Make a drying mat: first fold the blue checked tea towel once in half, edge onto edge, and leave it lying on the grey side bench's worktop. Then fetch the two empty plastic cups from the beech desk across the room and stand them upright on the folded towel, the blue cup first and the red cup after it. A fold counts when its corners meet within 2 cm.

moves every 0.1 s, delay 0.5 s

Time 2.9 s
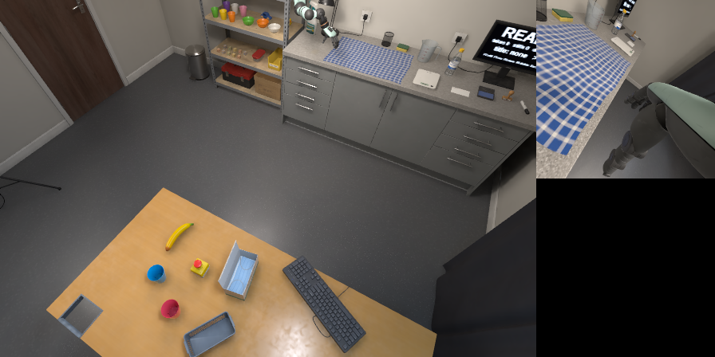C554 R623800802500600500587500451096t515488623i526605624m505606625r484606622l460602603e565765870

hold
Rm500498500
Rm500481499r501490501l500498501
Rm500456485r504458494l505476507
Rm500445462r505437467l511447495
Ri500499500m500460456r503450447l512440467
Rr501479458l507463454
Rr500497480l501490466
Ri500501500m500499494r500499493l499502485
Rm500500495r500500495l500501494
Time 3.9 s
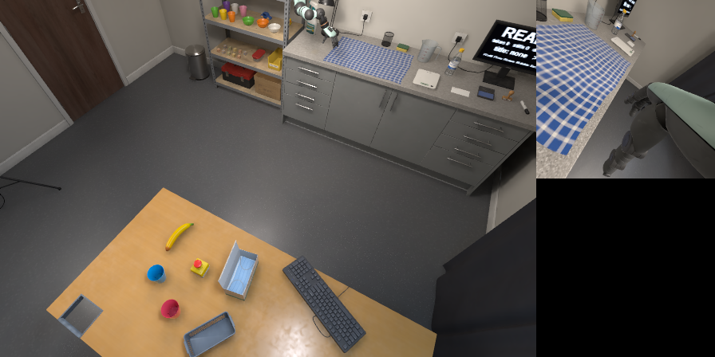C554 R623800802500600500587500451085t515488623i526605624m505572617r487576620l464586609e565765870

B502498500
B506494500
B511488500
B517481500
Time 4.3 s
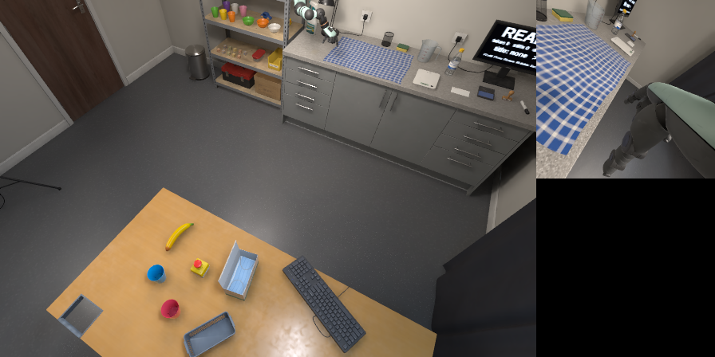C554 R623800802500600500587500451071t515488623i526604625m505543579r489540571l473537564e565765870

B523475500
B528469500
B532464500
B536460500
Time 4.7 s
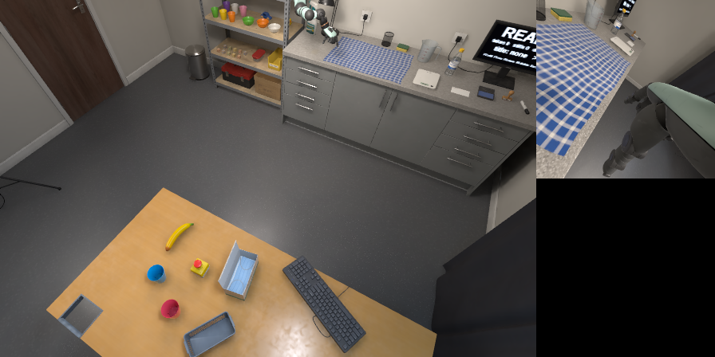C554 R623800799500600500587500451072t515488623i526605625m505543574r489540567l473538560e565765868

B540457500
B542454500
B544452501
B546450501
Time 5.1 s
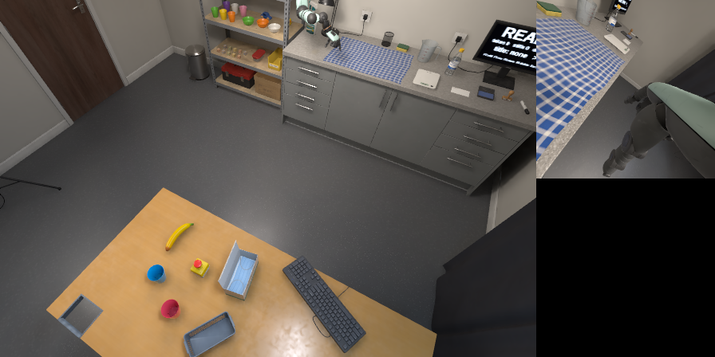C554 R627800784500600500587500451072t515488623i526605625m505543574r489540566l473538560e569765854

B547449500
B546449500
B545451500
B544453500
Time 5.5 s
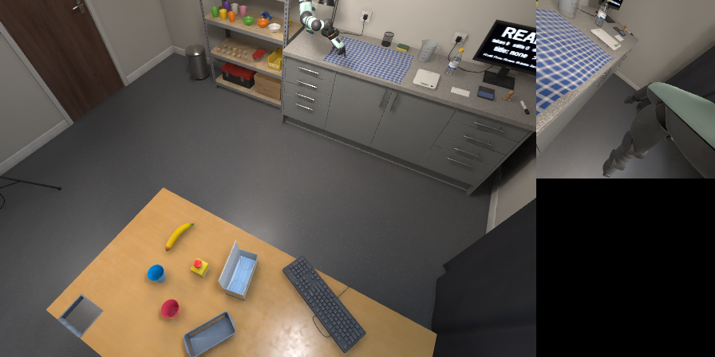C554 R633800758500600500587500451072t515488623i526605625m505543574r489540566l473538560e574765830

B542454500
B539457500
B535461500
B531466500
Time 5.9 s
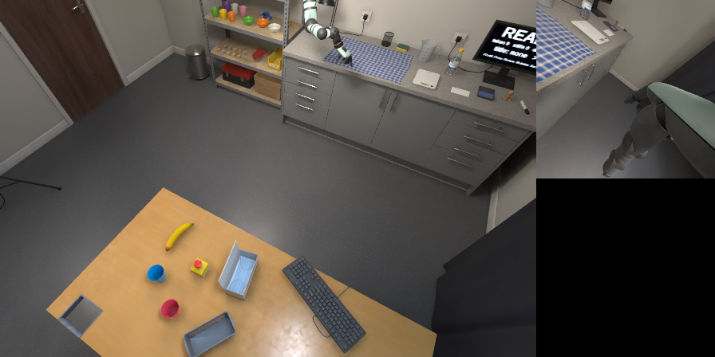C554 R640800728500600500587500451072t515488623i526605625m505543574r489540566l473538560e581765800

B527471500
B522477500
B516482500
B510488500
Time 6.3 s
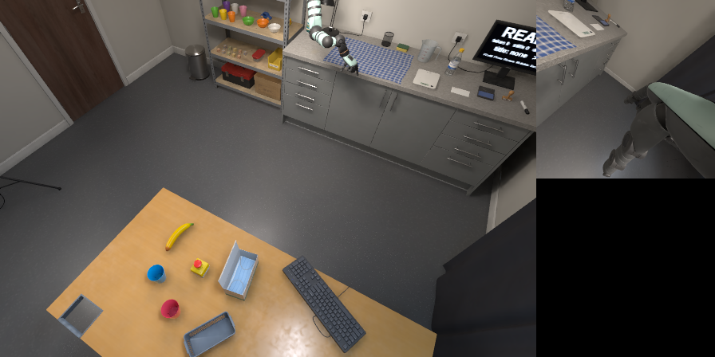C554 R646800702500600500587500451072t515488623i526605625m505543574r489540566l473538560e588765773

B505494500
hold
hold
hold
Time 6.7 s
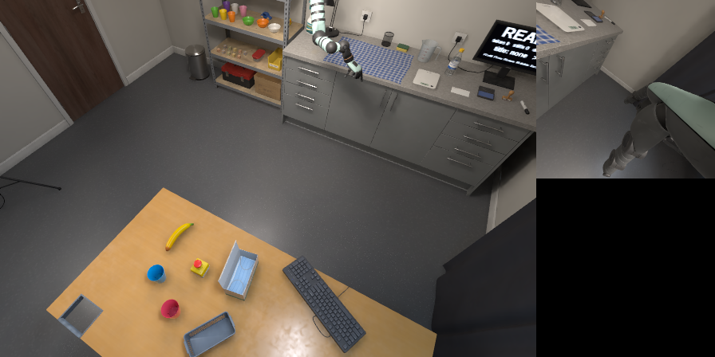C554 R650800686500600500587500451072t515488623i526605625m505543574r489540566l473538560e592765755

hold
R508499501499497500500t500501500i500499500
R518498503498493500500t500508502i499492502m500500499r500500499l500500499
R529496505496489500500t500501500i500499500m500500501
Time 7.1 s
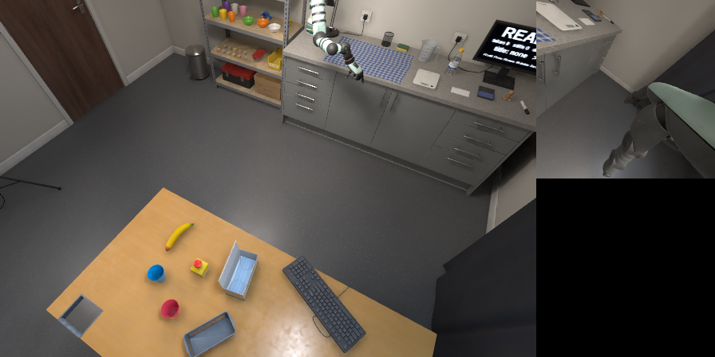C554 R651800683500600500587500451072t515488623i526605625m505543574r489540566l473538560e593765751

R536494506495486499500t500502501i500498501m500500501
R541494508495484499500t500503500i500497500
R542494509494483499500t500510502i499491502m500500499
R543494512494483499500t500502500i500501500
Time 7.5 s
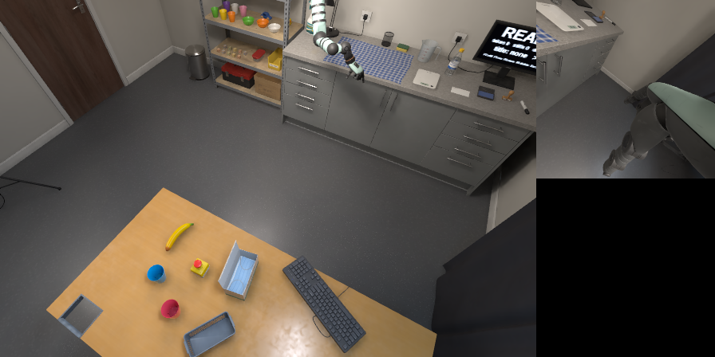C554 R653800684500600499589499454070t515489623i526604625m505543574r489540566l473538560e593764751

R543494513494483499500t500502500i500500499
R543493514493484499500t500502499i500497499
R543493516493484498500t500505499i499492499m500500501
R543493518493484498500t500504500i499491500
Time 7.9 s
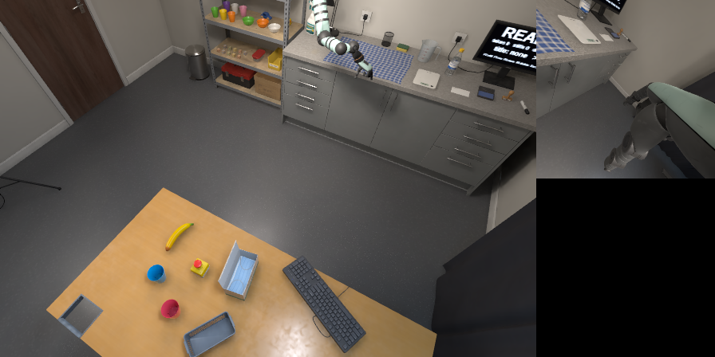C554 R669798686502600492597496475062t515494624i525598626m505543575r489540566l473538559e600762749

R542493518493484498500t500505500i500496500
R543493521493484497500t500506500i500495500
R543493523493484497500t500507500i500495500
R542492524493484497500
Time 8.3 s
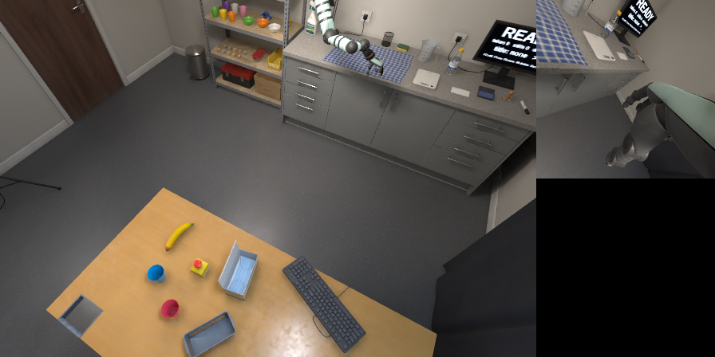C554 R689795692507598483600493500055t515499624i525594626m505543574r489540566l473538559e609758748

R542492525492484497500t500506500i500496500
R541492528492484497500t500504500i500496500
R540492530492485497500t500504500i500494500
R540492531492485496500t500506500
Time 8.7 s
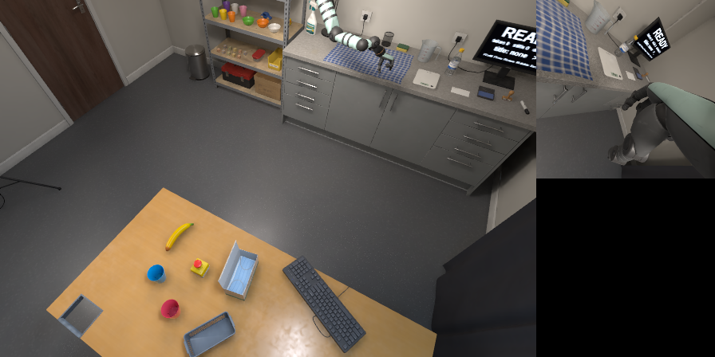C554 R708792701515596475596492526045t515505624i524587626m505543575r489540566l473538559e619754749

R539492533492485496500t500504500i500495500
R538491534492485496500i500495500
R537491535492485496500t500503500
R534492535492486496500t500503500
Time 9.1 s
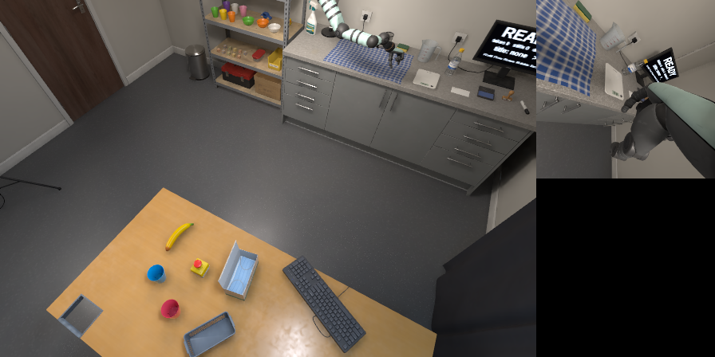C554 R727788713526591469586492550036t515511624i524581626m505543575r489540566l473538559e629750751

R531493533492487496500t500505500i500494499m500500499
R523494526494490497500t500512498i499487497m500500497r500500498l500500498
R515496517497494498500t499501500i500501500m500500499r500500501l500500501
R508498508498497498500m500500501r500500501l500500501
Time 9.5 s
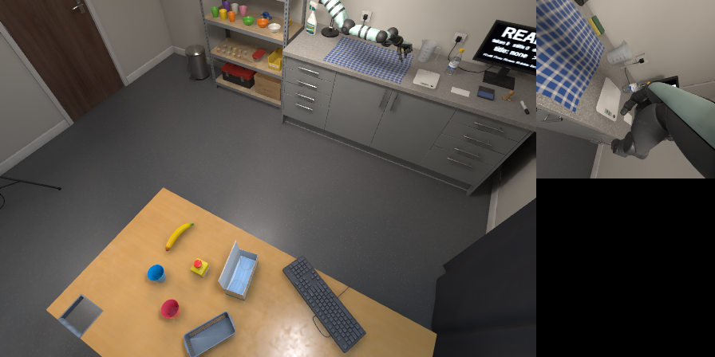C554 R745784727539585465572495569028t515516624i523575626m505543575r489540566l473538559e639745755

Rt500495501
hold
hold
hold
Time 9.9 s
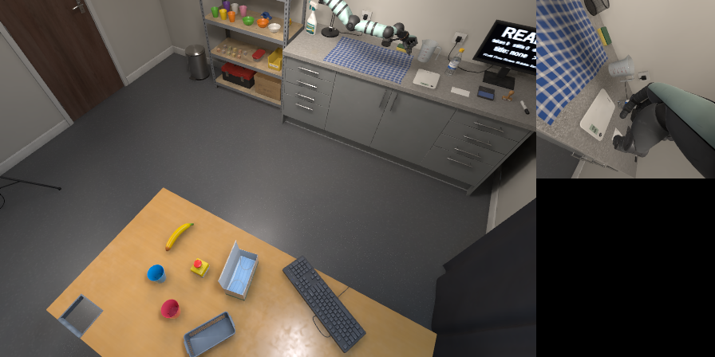C554 R757781740549580464559500581015t515524624i522565624m505543573r489540565l473538558e647741761

R500503500e501502499
R500508500e501507499
R500514500e501513499
R500519500e500518500
R500524500e500520500
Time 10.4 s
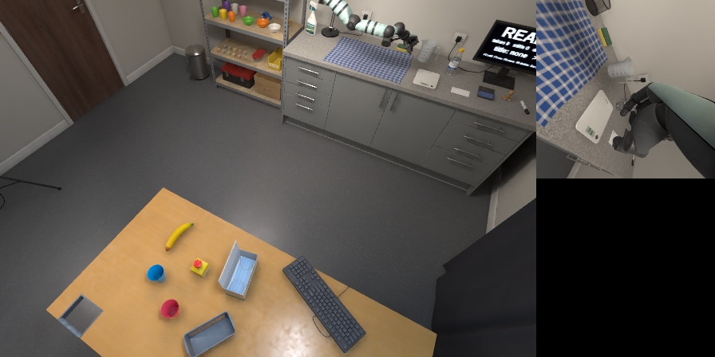C554 R758781742551578464558500582023t515520624i523573626m505543574r489540566l473538560e648740762

R500524500e500520500
R500520500e500519500
R500517500e500518499
R500518500e500518499
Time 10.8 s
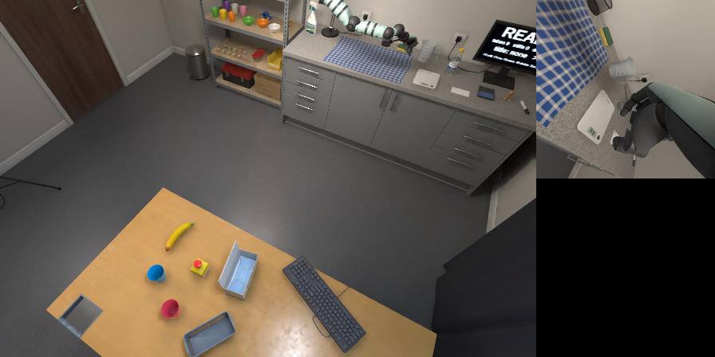C554 R758784742551579464558500582023t515520624i523573626m505543574r489540566l473538560e648743761

R500518500e500518499
R500518500e500518499
R500517500e500518499
R500517500e501518499
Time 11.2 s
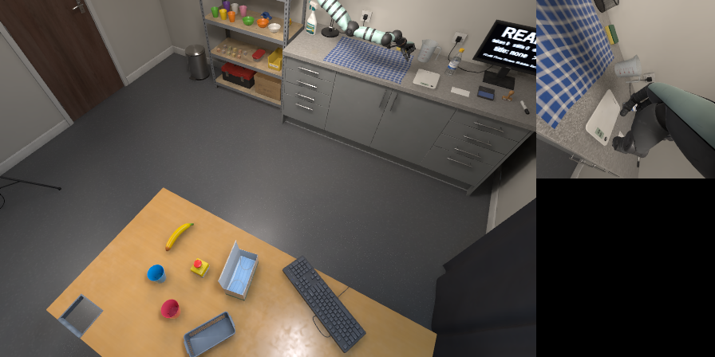C554 R758794742551579464558500582023t515520624i523573626m505543574r489540566l473538560e648752762

R500519500e500518499
R500518500e500518499
R499517500e500518499
R500517500e500518499
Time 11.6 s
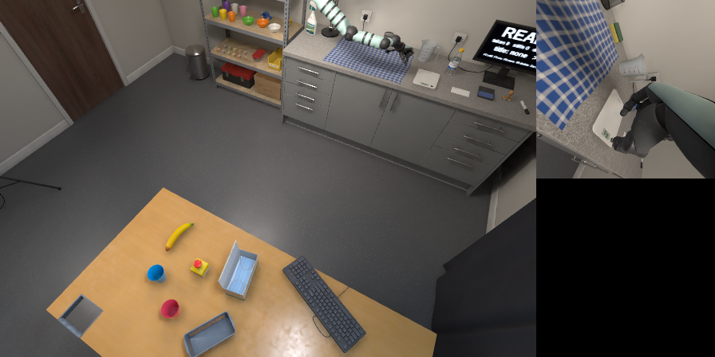C554 R758802742551579464558500582023t515520624i523573626m505543574r489540566l473538560e648760762

R500518500e501518499
R500519500e501518499
R500518500e501518499
R500518500e501518499
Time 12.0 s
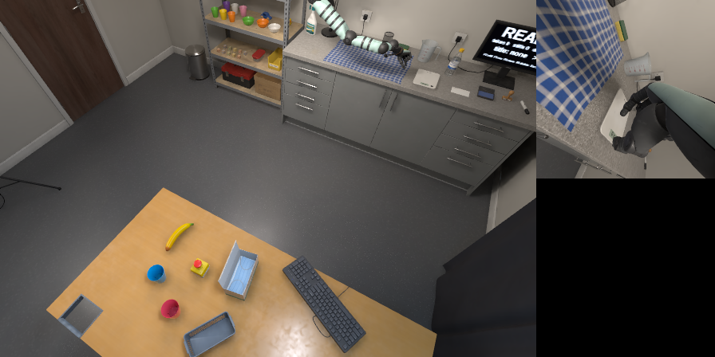C554 R758810742550579464558500582023t515520624i523573626m505543574r489540566l473538560e648768762

R500517500e501518499
R500514500e501517499
R500508500e501512499
R500502500e501505499
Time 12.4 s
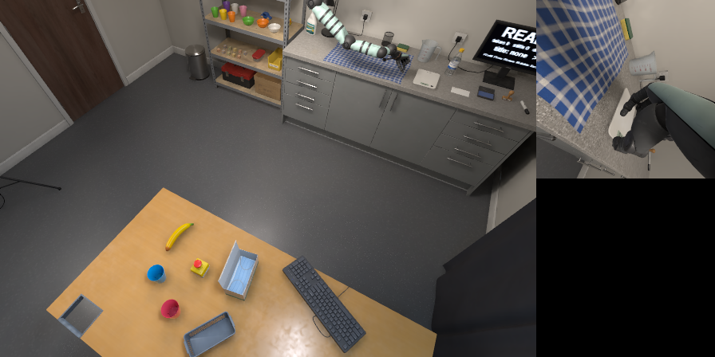C554 R758818742551579464558500582023t515520624i523573626m505543574r489540566l473538560e648777762

hold
hold
hold
R503507503503500500500
